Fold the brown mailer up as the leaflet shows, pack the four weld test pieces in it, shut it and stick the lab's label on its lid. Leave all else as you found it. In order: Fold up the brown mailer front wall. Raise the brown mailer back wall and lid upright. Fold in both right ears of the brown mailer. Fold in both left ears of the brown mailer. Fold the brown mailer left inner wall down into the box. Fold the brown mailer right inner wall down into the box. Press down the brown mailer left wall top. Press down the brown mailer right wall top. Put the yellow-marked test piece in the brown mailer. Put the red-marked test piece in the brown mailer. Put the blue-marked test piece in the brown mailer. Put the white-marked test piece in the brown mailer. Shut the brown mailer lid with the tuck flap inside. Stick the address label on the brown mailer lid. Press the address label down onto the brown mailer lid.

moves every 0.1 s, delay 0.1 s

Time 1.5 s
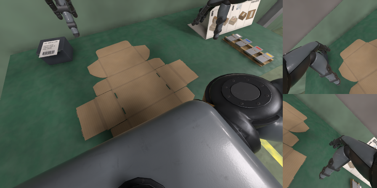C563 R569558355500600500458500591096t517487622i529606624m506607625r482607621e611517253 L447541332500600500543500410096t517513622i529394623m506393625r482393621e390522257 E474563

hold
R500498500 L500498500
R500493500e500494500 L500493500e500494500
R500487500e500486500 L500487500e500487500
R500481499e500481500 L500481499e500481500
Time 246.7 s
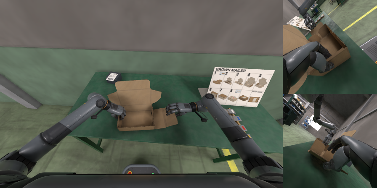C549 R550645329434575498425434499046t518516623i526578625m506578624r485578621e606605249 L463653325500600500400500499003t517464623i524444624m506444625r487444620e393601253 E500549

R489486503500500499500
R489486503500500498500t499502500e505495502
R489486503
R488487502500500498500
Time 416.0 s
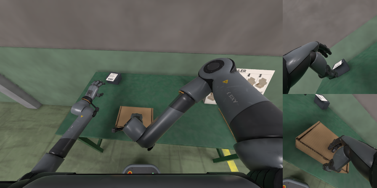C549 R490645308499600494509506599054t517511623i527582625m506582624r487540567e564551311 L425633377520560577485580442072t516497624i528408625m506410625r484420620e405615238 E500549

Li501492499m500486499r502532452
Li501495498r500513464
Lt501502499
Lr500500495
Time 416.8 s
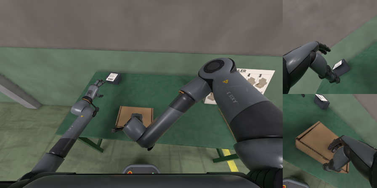C549 R490644308499600494509506599049t517514624i527580625m506579624r487540567e564549311 L425633377520559578485580443088t517504623i528402625m506398624r487460567e405615240 E500549

R501487501t500504500i500495500m500495500 L500499508501499500500t500488500i499510500m500512500
R504485506500495499500t500504500i500495500m500495500 L500498510t500487500i499511500m500512500
R509482512499489499500t500504500i500495500m500495500 L500499513502499499500t500486500i499513500m500512500
R512481516499486500500t500504500i500495500m500495500 L499499515i499512500m500512500
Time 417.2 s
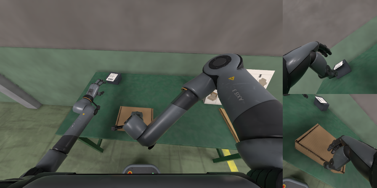C549 R492638310500600494503506600038t517519624i526574625m506573624r487540567e569543310 L425633382520558579485581444055t517488624i527418625m506414624r487460567e407615244 E500549

R513482516499485500500t500504500i500495500m500495500e528474489 L500499515502500500500t500497500i500505500m500512500
R513482515499484500500t500504500i500495500m500495500 L499498515502499500500t500499500i500504500m500505500
R512483515498484500500t500504500i500495500m500495500 L498498514t500498500m500505500
R511485513499485500500t500504500i500495500m500495500 L498497513501499500500t500496499i500503499m500501499r500500499
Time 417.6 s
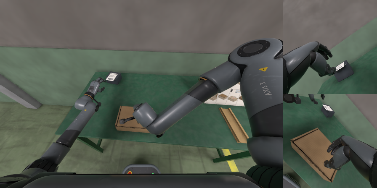C549 R497629316502600492480508598028t517523624i525568625m506567624r487540567e581532304 L424631389520556581487583446039t517481624i526426625m506425624r487460567e408614250 E500549

R512490512500486500500t500504500i500495500m500495500 L499498512502499500500t500501500i500501500m500501500
R512493512501486500500t500505500i500495500m500495500 L500500511t500497500i500502500m500502500
R512494513501486500500i500495500m500495500 L500500511501500500500t501490498i500505499m500505499r500500498
R512494513500486500500t500505500i500495500m500495500e515489487 L499499511502499500500t499500500i500499500m500499500r500500501
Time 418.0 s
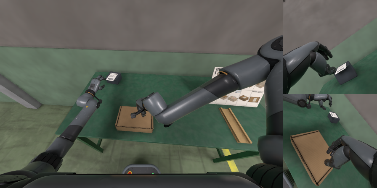C549 R502625322504600493459508591017t517528624i525562625m506561624r487540567e590528299 L424631394519554582487584447034t517478623i526429624m506427624r487460566e409614256 E500549

R512493513500486501500t500505500i500495500m500495500 L499499511t500502500i500498500m500500501r500500501
R512493512500486501500t500505500i500495500m500495500 L500498511i500497501
R512494512501486501500t500505500i499495500m500495500 L499498511501500499500
R512497512501485501500t500505500i499494500m500495500 L499499511502499499500
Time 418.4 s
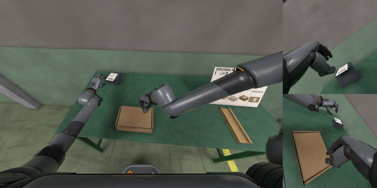C549 R508622327504600494441507580006t517533624i524556625m506555625r487540567e596524293 L424630399519553583488585449034t517478623i526428625m506428625r487460567e410612261 E500549

R512498511501485501500t500505500 L499500510
R512499510502485502500t500505500 L499499510501499500500
R512499510502485503500t500505500 L499500510501500500500
R513499510502485503500t500505499i500497499m500497499 L500499510501500500500
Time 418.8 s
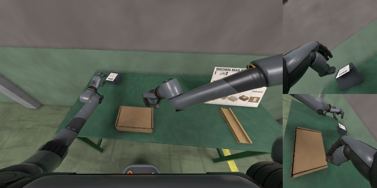C549 R513621332503600498424504564000t517539624i524552625m506551625r487540567e599521289 L423630404518551584489586450034t517478623i526428625m506428625r487460567e412611266 E500549

R513499510502485502500t501513495i499493497m500494497r500500498 L498499510501499500500
R509499507501490501500t502517493i499491496m500492496r500500497 L499499507
R503499503t503521491i499489495m500491495r500500497
Rt504524489i499487494m500490494r500500497
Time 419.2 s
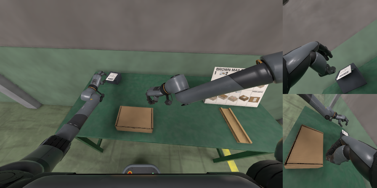C549 R517621336500600500413500550000t516542623i524551625m506549624r487540565e598517288 L423629407518550585490587451034t517478623i526428625m506428625r487460567e413610269 E500549

Rr500500497
Rr500500497 L500500499
Rr500500497
Rr500500497 L500501500
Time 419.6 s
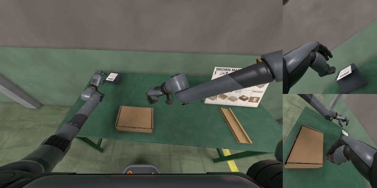C549 R517621336500600500414500550000t516543623i524551625m506548623r487540561e598517288 L423629407518550585490587451034t517478623i526428625m506428625r487460567e413610269 E500549

L500501500e497497501
Rr500501498
hold
Rr500501499
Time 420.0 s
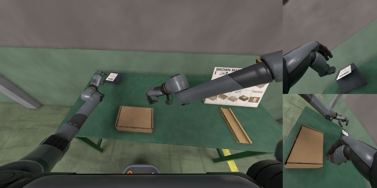C549 R517621336500600500414500550000t516543623i524551625m506548623r487541558e598517288 L423630407518550585490587451034t517478623i526428625m506428625r487460567e412609269 E500549

Rr500501499
R500501500r500501499 L500501500
R500507500r500501499e499506500 L500507500e500507500
R500515500r500501499e499514500 L501515500e500516500
R500522500e500522501 L500523500e500521500
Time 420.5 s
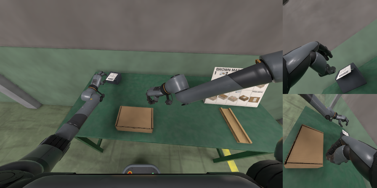C549 R517622336500600500414500550000t516543623i524551625m506548623r487542557e598519288 L423630407518550585489587451034t517478623i526428625m506428625r487460567e412611269 E500549

R500526500e502527502 L500526500e501521502
R500524500e501524501 L500524500e501520501
R500520500e500521500 L501520500e500520501
R500518500e500519499 L500517500e500520500
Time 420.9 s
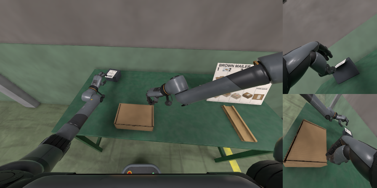C549 R517623336500600500414500550000t516543623i524551625m506548623r486543556e598520289 L423632407518550585490587451034t517478623i526428625m506428625r487460567e412610269 E500549

R500514500e498514498 L500513500e499520499
R500507500 L500507500
hold
hold
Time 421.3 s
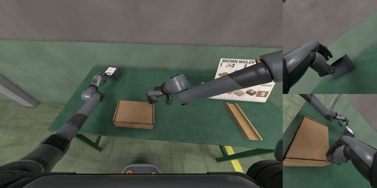C549 R517621336500600500414500550000t516543623i524551625m506548623r486543556e598517288 L423630407518550585490587451034t517478623i526428625m506428625r487460567e412609269 E500549

hold
hold
R500500500
Le495499500
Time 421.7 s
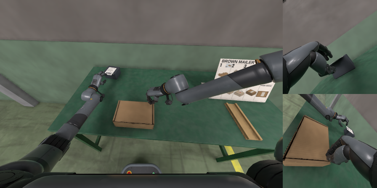C549 R517622336500600500414500550000t516543623i524551625m506548623r486543556e598518288 L423630407518550585490587451034t517478623i526428625m506428625r487460567e412609269 E500549

Le490496500
L500499499e488493501
Le488491501
Le487489503
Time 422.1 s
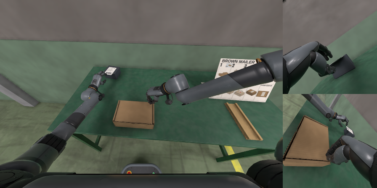C549 R517621336500600500414500550000t516543623i524551625m506548623r486543556e598517288 L423630407518550585490587451034t517478623i526428625m506428625r487460567e407606269 E500549

Le487488504
L500501505500501500500e490485510
L500503514500502500500
L500503522500503500500
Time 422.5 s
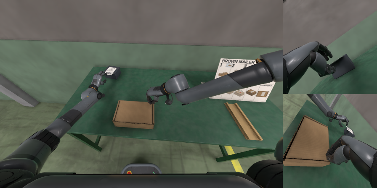C549 R517621336500600500414500550000t516543623i524551625m506548623r486543556e598517288 L423631410519549585489587452034t517478623i526428625m506428625r487460567e404600274 E500549

L500504525500504500500
L500502523500503500500
L501500517
L503500512
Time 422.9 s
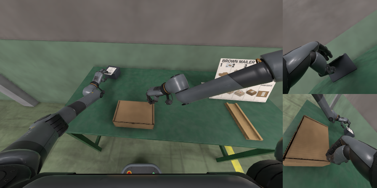C549 R517621336500600500414500550000t516543623i524551625m506548623r486543556e597517288 L423632419522549584487587452034t517478623i526428625m506428625r487460567e412593287 E500549

L503500511
L506506510498500499500e526492519
L506508509e531489522
L501497509501500501500
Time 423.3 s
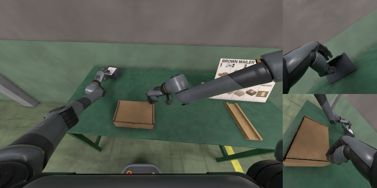C549 R517621336500600500414500550000t516543623i524551625m506548623r486543556e598517288 L426634423523551583488586451034t517478623i526428625m506428625r487460567e423590296 E500549

L498491507
L499497502e505498503
hold
hold
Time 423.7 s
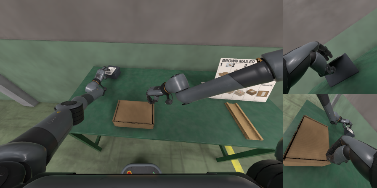C549 R517621336500600500414500550000t516543623i524551625m506548623r486543556e598517288 L425631425523549584487587452034t517478623i526428625m506428625r487460567e427588298 E500549

hold
Lt500495500i500505500m500506499
hold
Li499505500m500506500
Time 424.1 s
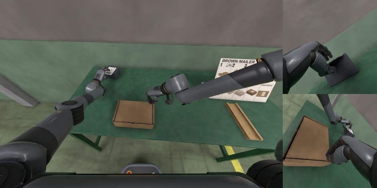C549 R517621336500600500414500550000t516543623i524551625m506548623r486543556e597517288 L425631425523550584487587452027t517475623i525431625m506432624r487460567e427588298 E500549

Lt500496500i499505500m500505500
Lt500497500i499505500m500505500
Lt500497500i499506500m500505500
Lt500497500i499506500m500505500
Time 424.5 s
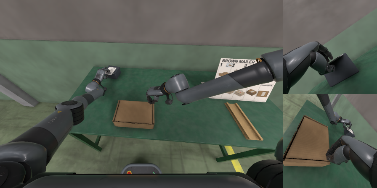C549 R517621336500600500414500550000t516543623i524551625m506548623r486543556e597517288 L425631425523550584487587452017t517472623i525437625m506438625r487460567e427588298 E500549

Lt500496500i499506500m500505500
Li499506500m500505500
Lt500496500i499506500m500505500
Lt500496500i500501499m500500499
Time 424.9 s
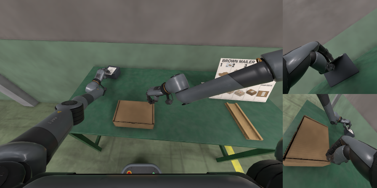C549 R517621336500600500414500550000t516543623i524551625m506548623r486543556e597517288 L425631425523549584487587452008t517468623i524443626m506443625r487460567e427588298 E500549

Lt500496500i500500499m500499499
Lt500496500
Lt499496500
Lt499496500
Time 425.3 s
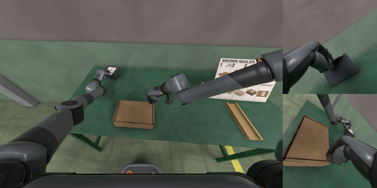C549 R517621336500600500414500550000t516543623i524551625m506548623r486543556e597517288 L425631425523550584487587452005t517463624i524442625m506442624r487460567e427588298 E500549

Lt500498499i500503499m500501499
Lt501493497i500506498m500504498r500500498
Lt502488495i499509497m500507497r500500497
Lt502487495
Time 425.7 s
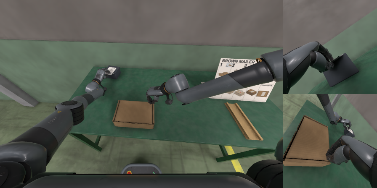C549 R517621336500600500414500550000t516543623i524551625m506548623r486543556e597517288 L425631425523549584487587452001t517461622i524443624m506442624r487460565e427588298 E500549

Lm500507497r500500497
Lr500500497
hold
Lt502489496r500500497
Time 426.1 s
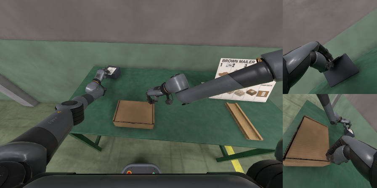C549 R517621336500600500414500550000t516543623i524551625m506548623r486543556e597517288 L425631425523549584487587453000t517460622i524444624m506443624r487460562e427589298 E500549

hold
L500501500
L500503498499499500500r500499497e486499495
L499499496
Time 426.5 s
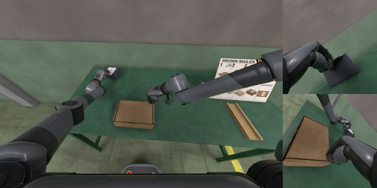C549 R517621336500600500414500550000t516543623i524551625m506548623r486543556e597517288 L425631425522549584487587453000t517460622i524443625m506442624r487460559e425589297 E500549

L499497495499500500500
L498495495t501491497i499508497r500499499e479501489
L498494494
L498492493
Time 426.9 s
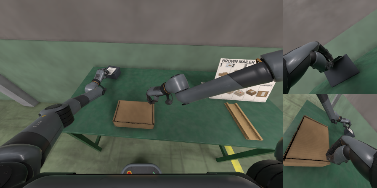C549 R517621336500600500414500550000t516543623i524551625m506548623r486543556e598517288 L424630423522549584487587452000t517459622i524444624m506444623r487458557e414589292 E500549

L499492492
L498492492
L498492493
L498491493
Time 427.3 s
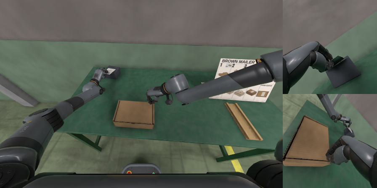C549 R517621336500600500414500550000t516543623i524551625m506548623r486543556e598517288 L424626419522550584487587452000t517459622i524445624m506445623r487458557e406588287 E500549

L498489492
L497488492
L498487492
L498488491
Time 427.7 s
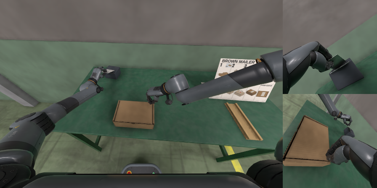C549 R517621336500600500414500550000t516543623i524551625m506548623r486543556e598517288 L423621416522550584487587452000t517458622i524446624m506446623r487458557e400588282 E500549

L498487492
L498486494
L499491496
hold
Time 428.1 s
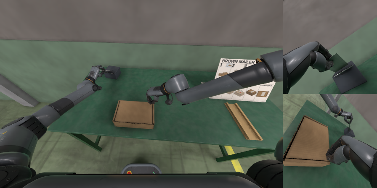C549 R517621336500600500414500550000t516543623i524551625m506548623r486543556e598517288 L422616413522550584487587452000t517458622i524446624m506446623r487458557e396587278 E500549

hold
hold
hold
R500495500e500495500 L501495499e499494501
R500488500e500488500 L500487499i499507497m500503499r500499499e499487501
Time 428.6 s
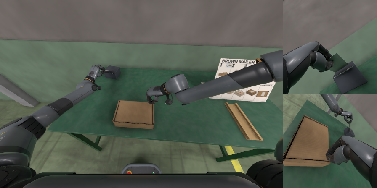C549 R517621336500600500414500550000t516543623i524551625m506548623r486543556e598517288 L422616413522550584487587452000t517458622i524446624m506446623r487458557e395586278 E500549

R500480499e499480500 L500479500e500481500
R500475499e498474499 L500475500e499478500
R500473500e498473498 L500474499e499477499
R500476500e499476499 L500476499e499478499
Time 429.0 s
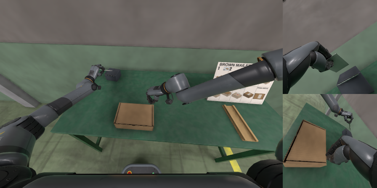C549 R517620336500600500414500550000t516543623i524551625m506548623r486543556e597515288 L422615413522550584488587452000t517458622i524446624m506445623r486457556e395586278 E500549

R500479500e500479500 L500479500e500479500
R500485500e502485502 L500484500e502480502
R500492500 L500492500
hold
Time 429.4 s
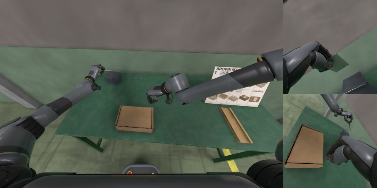C549 R517621336500600500414500550000t516543623i524551625m506548623r486543556e597517288 L422616413522550584487587452000t517458622i524446624m506445623r486457556e395586278 E500549

hold
hold
hold
L508500485
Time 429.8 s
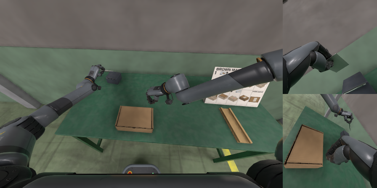C549 R517621336500600500414500550000t516543623i524551625m506548623r486543556e597516288 L422616413522550584487587452000t517458622i524446624m506445623r486457556e395586278 E500549

L516501469
L518500461501499500500e484506467
L519499461
L519500462
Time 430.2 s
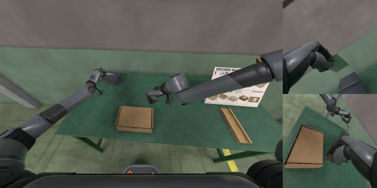C549 R517621336500600500414500550000t516543623i524551625m506548623r486543556e597517288 L429617398521549585488587453000t517458622i524446624m506445623r486457556e389590265 E500549

L520501463499500500500
L519501464499499500500
L519502464
L519502463
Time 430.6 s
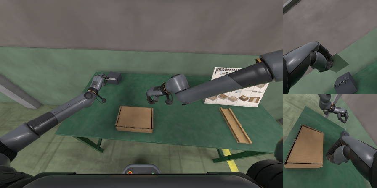C549 R517621336500600500414500550000t516543623i524551625m506548623r486543556e597517288 L437617382520550584489587452000t517458622i524446624m506445623r486457556e383587256 E500549

L520501463500499500500
L523502464
L526503465500498500500
L527504465500498500500
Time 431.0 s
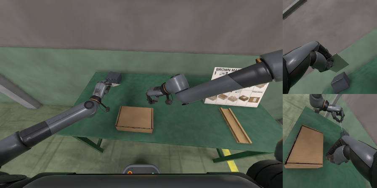C549 R517621336500600500414500550000t516543623i524551625m506548623r486543556e597517288 L447618366518550585490587451000t517458622i524446624m506445623r486457556e381586249 E500549

L527504466500498500500
L527504466500498500500t502493498m500505498
L528503467500498500500
L528503466500498500500
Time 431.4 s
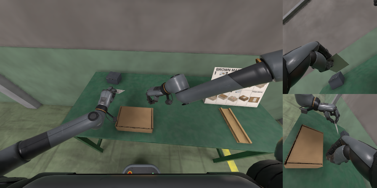C549 R517621336500600500414500550000t516543623i524551625m506548623r486543556e597517288 L458620351515550585491587451000t517458622i524446624m506446623r486457556e382590244 E500549

L527504466501498500500
L527505466500498500500t501491497i499507497
L527505466500498500500
L528506470500498500500e514520491
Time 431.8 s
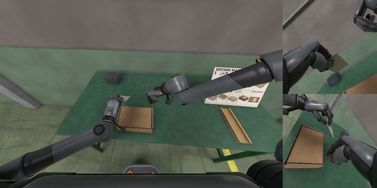C549 R517621336500600500414500550000t516543623i524551625m506548623r486543556e597517288 L470622336512550586493587451000t517458622i524446624m506446623r486457556e386597238 E500549

L529507474500498500500
L529508476500498500500
L529508476500498500500
L528508476500498500500
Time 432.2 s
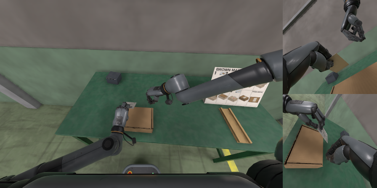C549 R517621336500600500414500550000t516543623i524551625m506548623r486543556e597517288 L482625325509550586494587451000t517458622i524446623m506446623r486457556e394606234 E500549

L526508477500498500500
L521509484
L516510492
L512511497500500500500
